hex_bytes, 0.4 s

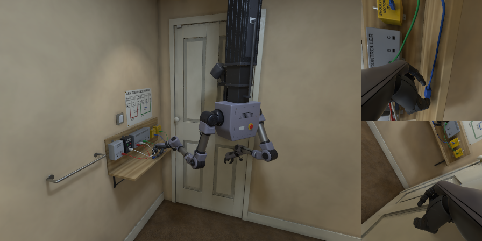R 463 855 1734, -2 90 43, -98 -11 17, 15, tips 14 25 124, 22 67 126, 5 43 74, -11 40 66, -27 38 59. L -233 690 1539, -57 67 -48, 74 16 -65, 18, tips 15 -23 124, 22 -69 126, 5 -43 74, -11 -40 66, -27 -38 59. Base. Camera 1532, 0 24 97, 100 0 0

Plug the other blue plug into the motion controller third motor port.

800800800800800800D71800800800800800800800800800800800800800800800819802816800800800D177FF7ED8007FA818803800800800800800800800800800800800800
